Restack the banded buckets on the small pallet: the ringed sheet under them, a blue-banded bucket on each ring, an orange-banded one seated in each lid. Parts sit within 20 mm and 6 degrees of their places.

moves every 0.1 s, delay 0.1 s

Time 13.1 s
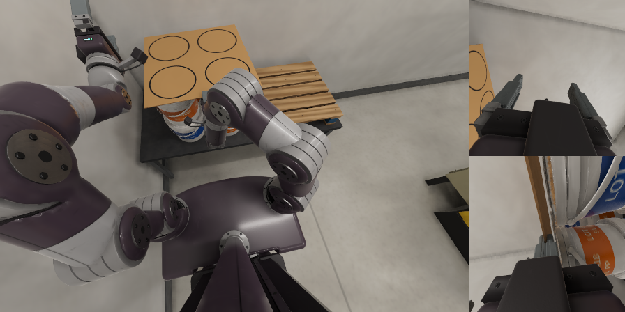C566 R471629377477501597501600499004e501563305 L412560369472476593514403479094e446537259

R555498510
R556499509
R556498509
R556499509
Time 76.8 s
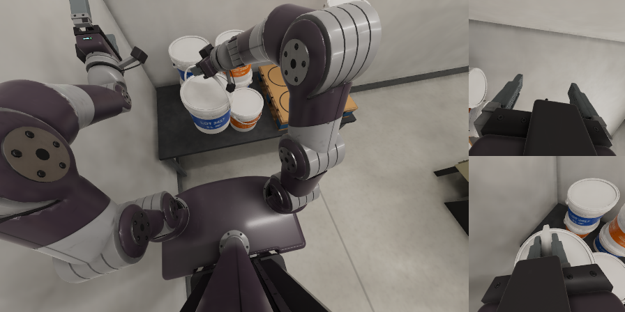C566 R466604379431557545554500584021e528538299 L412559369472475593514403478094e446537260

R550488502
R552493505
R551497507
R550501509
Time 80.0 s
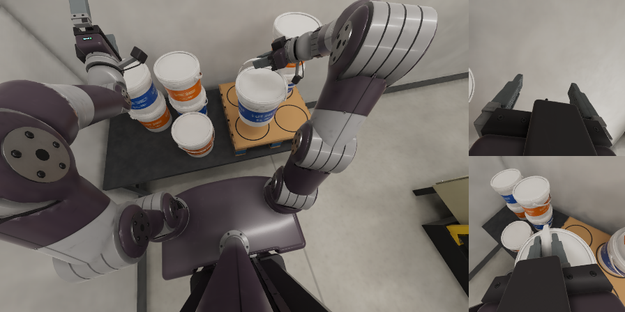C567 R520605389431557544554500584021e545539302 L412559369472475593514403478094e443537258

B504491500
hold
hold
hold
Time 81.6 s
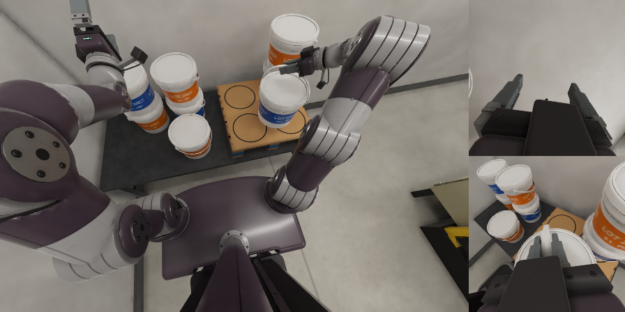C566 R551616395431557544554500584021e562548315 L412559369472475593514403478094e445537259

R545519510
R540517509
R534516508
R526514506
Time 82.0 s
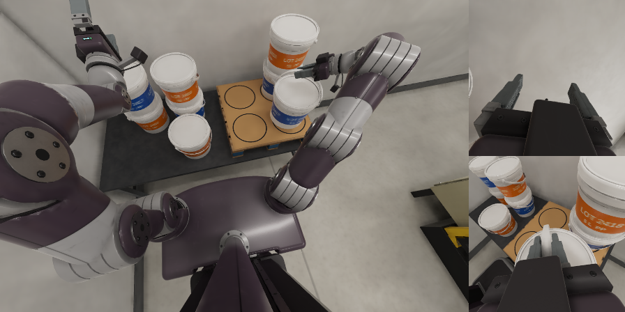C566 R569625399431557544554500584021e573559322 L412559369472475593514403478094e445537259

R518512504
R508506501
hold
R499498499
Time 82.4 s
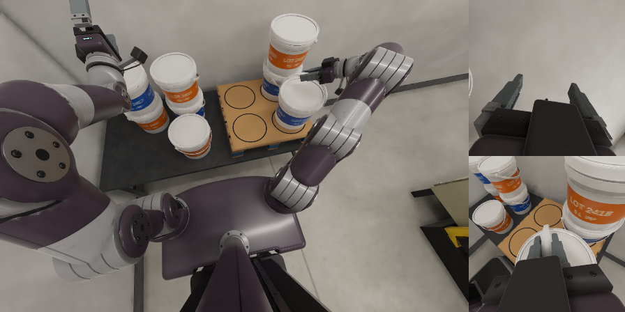C566 R575629401431557544554500584021e578566325 L412559369472475593514403478094e445537259

hold
R499499499
R499504499
R499509499
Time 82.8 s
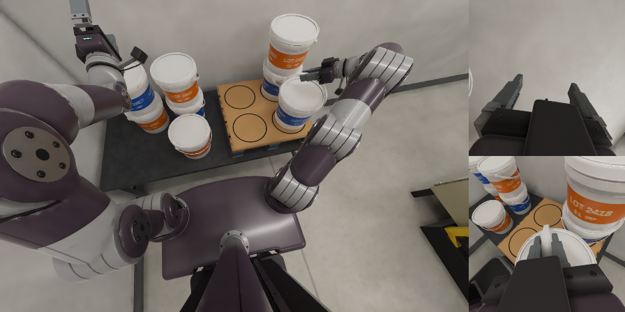C566 R575630401431557545554500584021e579566325 L412559369472475593514403478094e445537259

R499509500
R499507500
R499506499
R499506499
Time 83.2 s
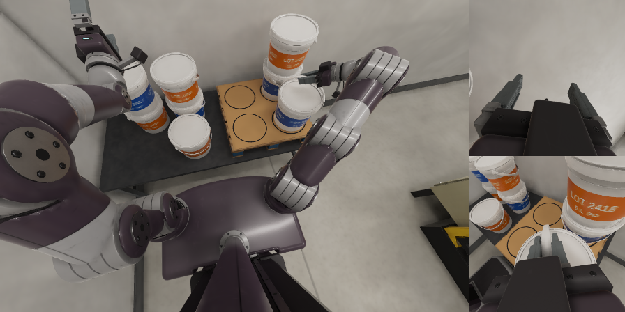C566 R575634401431557544554500584021e579568326 L412559369472475593514403478094e445537259

R499506499
R499505500
R499502500
hold
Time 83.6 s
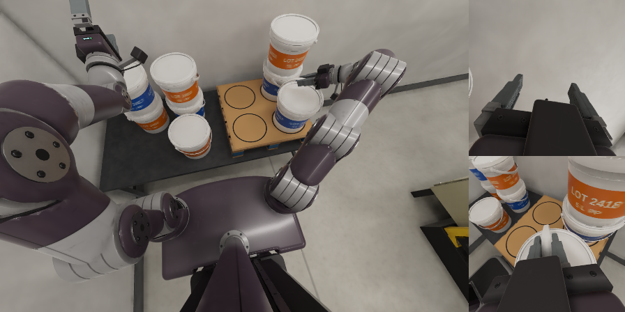C566 R575637402431557544554500584021e580570327 L412559369472475593514403478094e445537259

hold
R499501499500500500525
hold
hold
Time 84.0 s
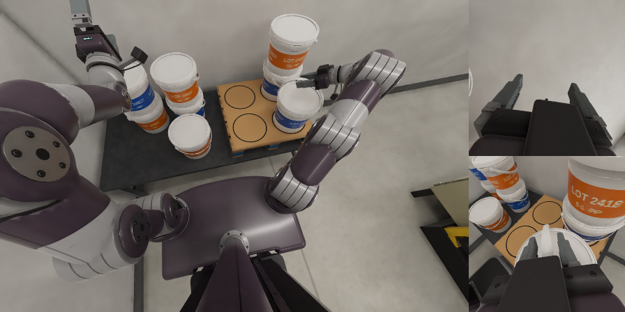C566 R575637402431557544554500584046e580570327 L412559369472475593514403478094e445537260

hold
R499498497
R494498490
R488497482
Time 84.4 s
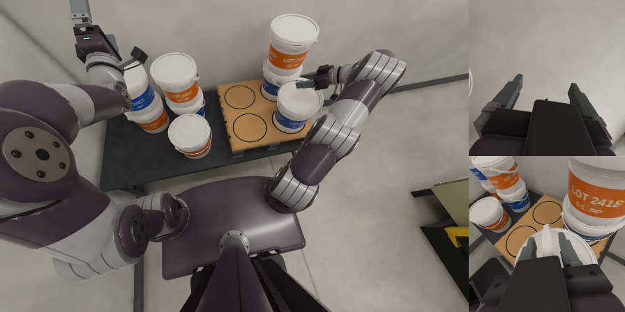C566 R574637401431557544554500584046e580570327 L412559369472475593514403478094e445537259

R484495476
R483492474
R486485479
R490478485
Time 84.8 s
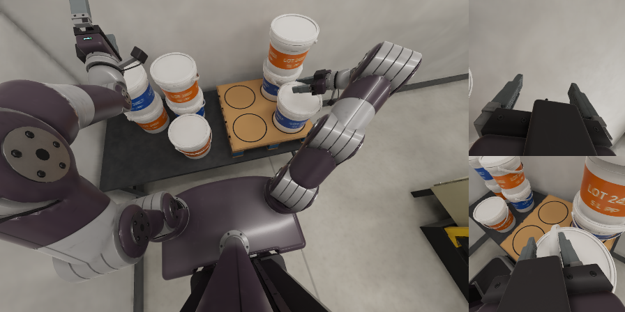C566 R568635392431557545555500584046e576562322 L412559369472475593514403478094e445537259

R493473490
R496474493
R498483496500499500500
hold
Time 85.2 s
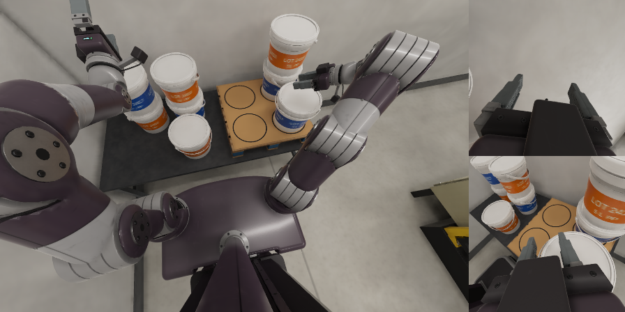C566 R566625388431557545555500584046e572554316 L412559369472475593514403478094e445537260

hold
R499499499
hold
B504506500
B511518500
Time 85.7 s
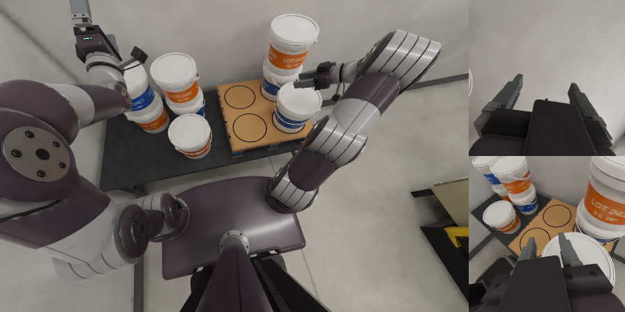C566 R566625388431557544554500584046e572554316 L412559369472475593514403478094e445537260

B518531500
B524541500
B529548501
B531552501
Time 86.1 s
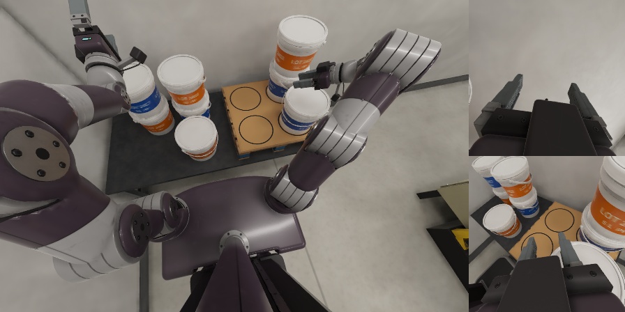C566 R565624388431557544554500584046e571553316 L411559369472475593514403478094e444537260

B531552500
B529548500
B525541501
B519532500
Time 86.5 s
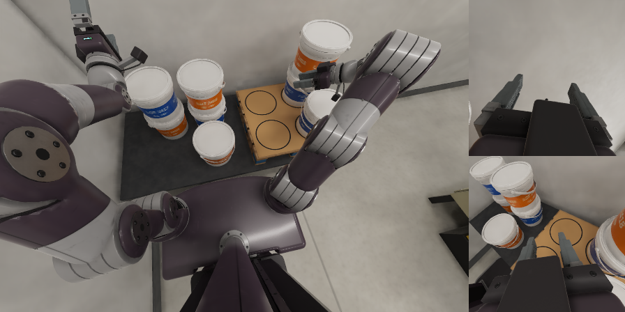C566 R566624388431557544554500584046e573554315 L412560369472475593514403478094e446537259

B512520500
hold
hold
hold
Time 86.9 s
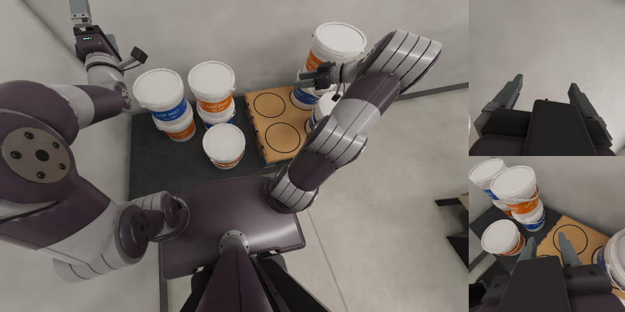C566 R566624388431558544554500584046e574554315 L412560369472475593514403478094e447537259

hold
hold
hold
hold
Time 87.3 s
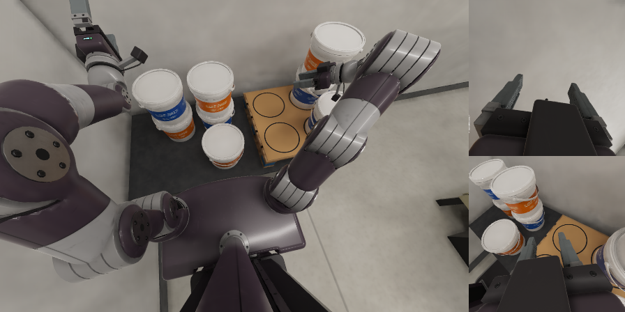C566 R566625388431557544554500584046e572554316 L412559369472475593514403478094e445537259

hold
R490503502496503505500
R481508505492505511503
R478510507491506514500
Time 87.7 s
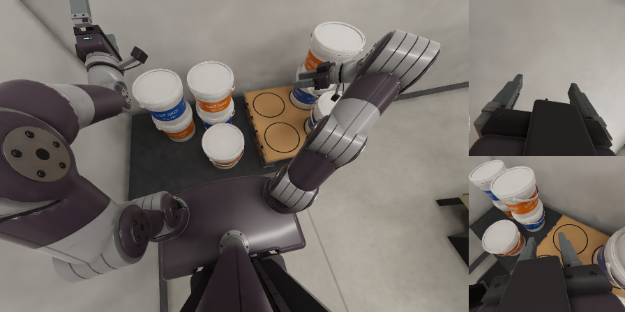C566 R564625389430556544555503583046e572554316 L412559369472475593514403478094e445537260

R478509507490507514508
R479507506490507513500
R480506505490507513506
R480506506490506514500
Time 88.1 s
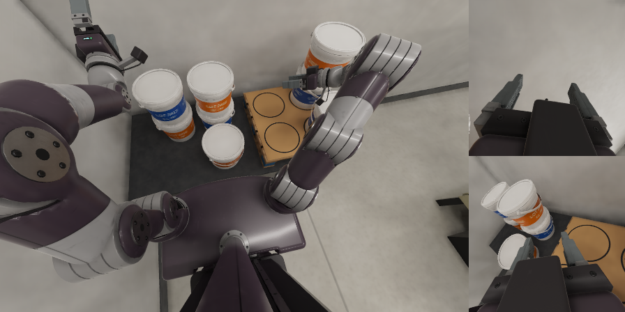C566 R555629392424548544560527575057e571558321 L412559369472475593514403478094e445537259

R480505507490506514506
R481504508490506513500
R482505508490506513507
R483504508490506514500
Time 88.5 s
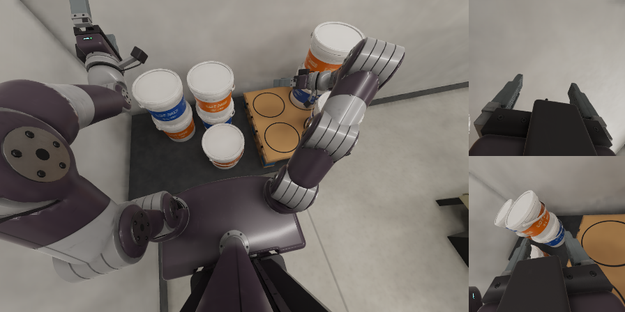C566 R547632395419539544559550564069e570562326 L412559369472475593514403478094e445537259

R483503508490506514506
R484503508491506514500
R483504508491506514507
R483504508490506514500
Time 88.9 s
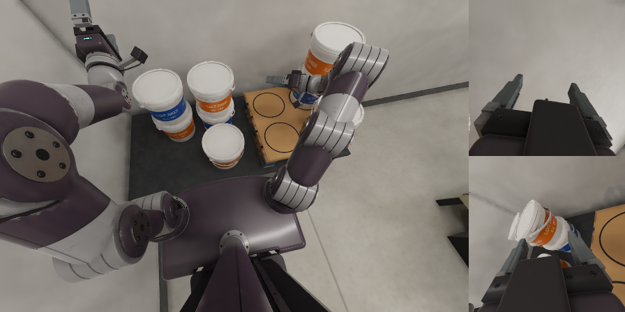C566 R540634399416529546551570550082e568567330 L412559369472475593514403478094e445537259

R483505508490506514505
R482507508490506514500
R482508508490506514500
R481509508491506514500
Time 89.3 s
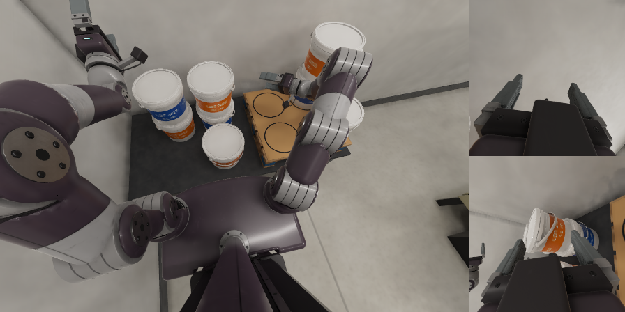C566 R532637403415519549539586534094e566572335 L412559369472475593514403478094e445537259

R481511507491506514500
R481512507490506514500
R480512508490506514500
R481511508490506514500
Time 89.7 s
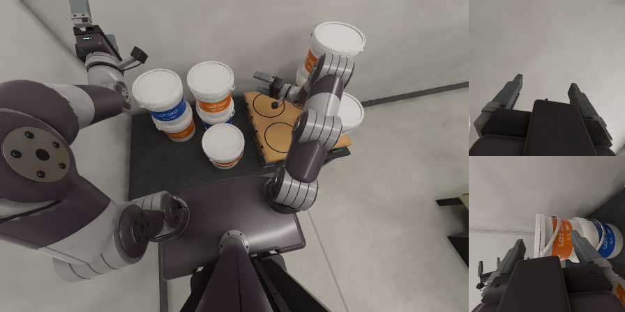C566 R524642407417509555522596518094e562579340 L412559369472475593514403478094e445537259

R482511508491506514500
R482510508491506514500
R482509508491506515500
R482508507492506515500
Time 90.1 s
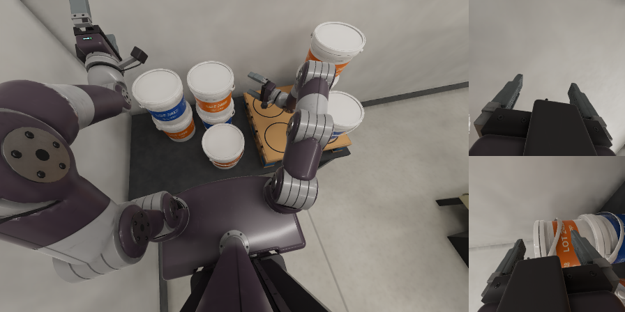C566 R516647411421500561502600502094e556586344 L412559369472475593514403478094e445537259

R484507506493505514500
R491504503496503509500
hold
R500498499
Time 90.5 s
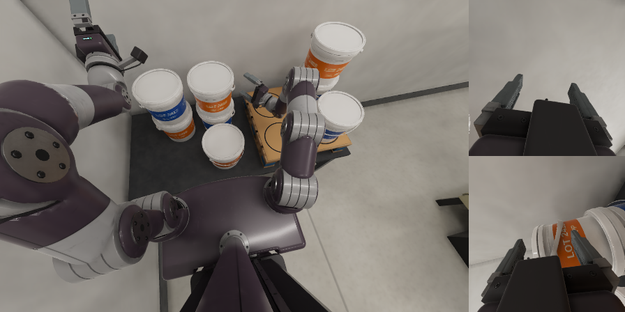C566 R510650414425492566483598493094e550593347 L412559369472475593514403478094e446537259

hold
hold
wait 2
R500498500
hold
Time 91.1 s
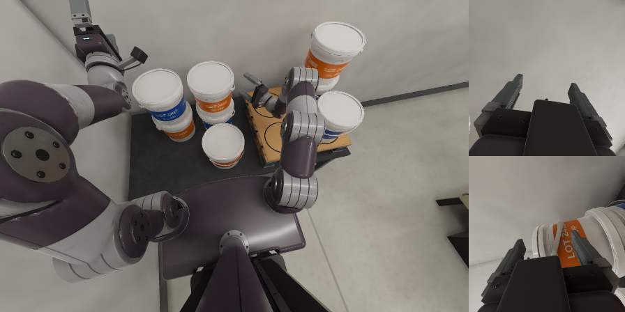C566 R510650414426491566482598493094e550593347 L412559369472475593514403478094e445537259

hold
hold
R490497508500499500500
R480495518500497500500
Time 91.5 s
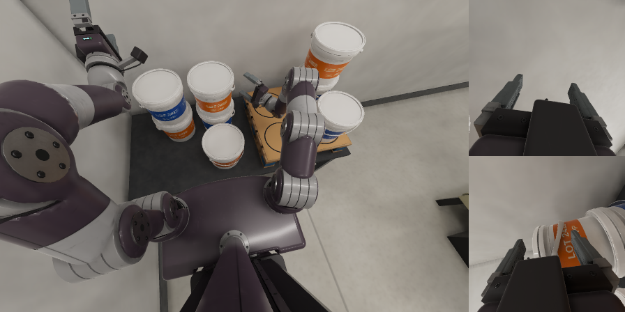C566 R510650414426491566482598493094e550592347 L412559369472475593514403478094e445537259

R476495521500497500500
R479496518500498500500
R483497510500498500500
R488498503
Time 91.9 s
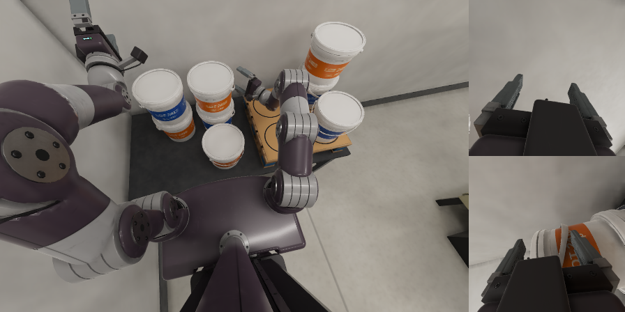C566 R501648423423491563483598492094e545595349 L412559369472475593514403478094e446537259

R491498499
R494497498500499499500
R495492501501499498500
R496487504502499496500
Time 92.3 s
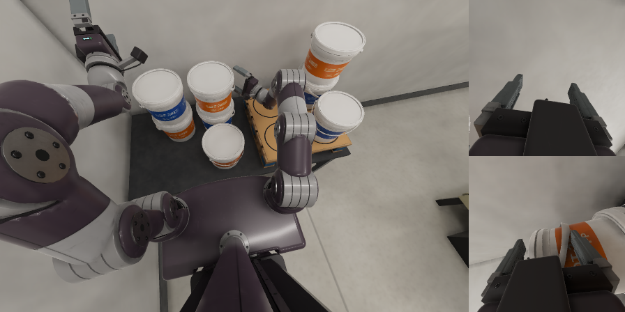C566 R497647423422492562484598492094e542595349 L412559369472475593514403478094e446537259

R495485508502499494500
R493485511502499493500
R492485513503498493500
R491485512504498493500
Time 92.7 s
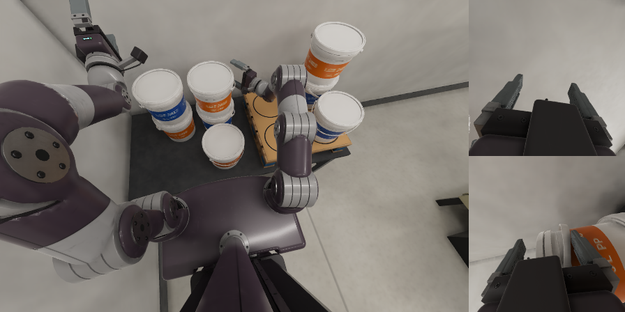C566 R495642427420497560492600495094e541591348 L412559369472475593514403478094e445537259

R491484511506499492500
R490482509507499491500
R489481506509499491500
R490479504511498491500
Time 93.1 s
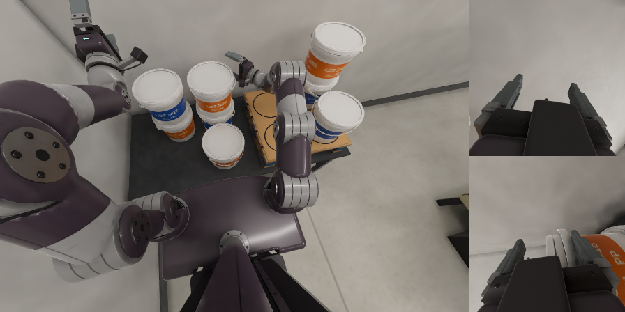C566 R490635432419501558504600504094e539588348 L412559369472475593514403478094e446537259

R493478499513498491500
R495477494515498490500
R496477490516498491500
R496478488517497492500
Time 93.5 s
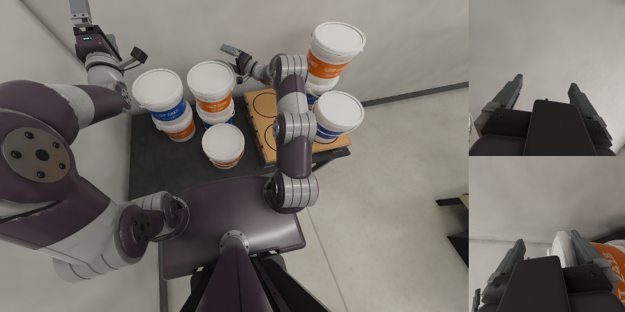C566 R488626431417501556518595524094e538583346 L412559369472475593514403478094e446537259

R496481487516495492500
R496483487515493492500
R495485487513492490500
R494487487512491489496
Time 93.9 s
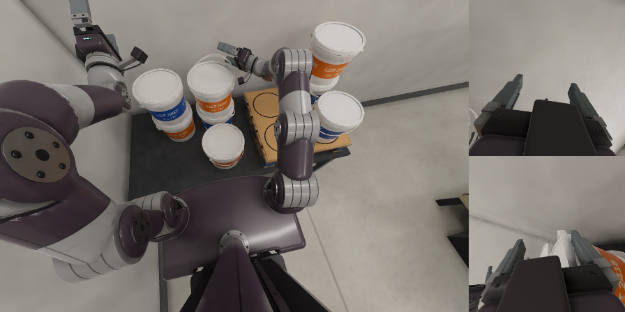C566 R486619426413499550526584547094e538577343 L412559369472475593514403478094e446537259

R494489487512491487500
R494491488511492486489
R493492489510493486500
R493493488510493486493
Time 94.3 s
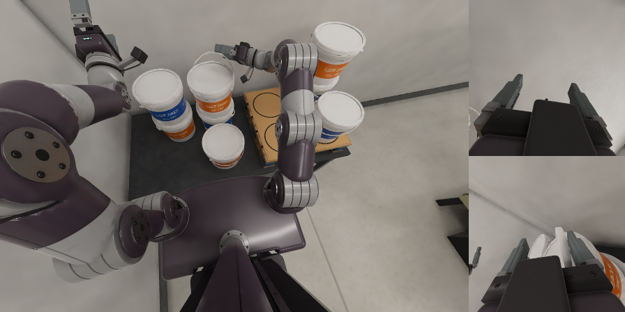C566 R483615421409509540535569564079e538572341 L412559369472475593514403478094e445537259

R493493487510493486500
R493494487510494485493
R493495488510494485500
R494495488510495484489
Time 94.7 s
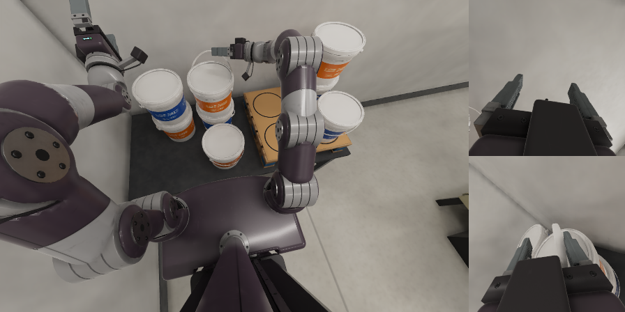C566 R480613417409523534541550576065e537566337 L412559369472475593514403478094e446537259

R494496487510496484500
R493497486510496483492
R492498486509497483500
R491497486509497483500
